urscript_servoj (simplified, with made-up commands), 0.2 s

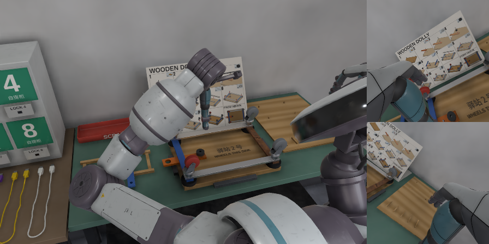R joints 60 123 -17 132 97 -46 38, 545 -427 233, 0 0 -100, 100 0 0, 119, tips 21 -13 152, 30 130 154, 6 130 155. L joints 106 33 -45 122 52 -115 61, 687 85 213, 0 0 -100, -100 0 0, 119, tips 21 14 152, 30 -130 154, 6 -130 154. Torso joints 280. Base. Camera -109 400 771, 78 -26 -57, -33 -94 -3
right: servoj([1.0443, 2.1516, -0.2967, 2.3052, 1.6962, -0.7975, 0.6646])
right: rq_move(0)
right: set_thumb([0.021, -0.013, 0.152])
right: set_index([0.030, 0.130, 0.154])
right: set_middle([0.006, 0.130, 0.155])
left: servoj([1.8494, 0.5786, -0.7870, 2.1362, 0.8990, -2.0110, 1.0690])
left: rq_move(0)
left: set_thumb([0.021, 0.014, 0.152])
left: set_index([0.030, -0.130, 0.154])
left: set_middle([0.006, -0.130, 0.154])
set_torso([0.280])
set_base([0.000, 0.000, 0.0000])

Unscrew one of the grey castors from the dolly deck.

right: servoj([1.0387, 2.1496, -0.2944, 2.3017, 1.6952, -0.7981, 0.6634])
left: servoj([1.8492, 0.5769, -0.7889, 2.1330, 0.8968, -2.0090, 1.0680])
set_base([-0.027, 0.027, -0.0454])
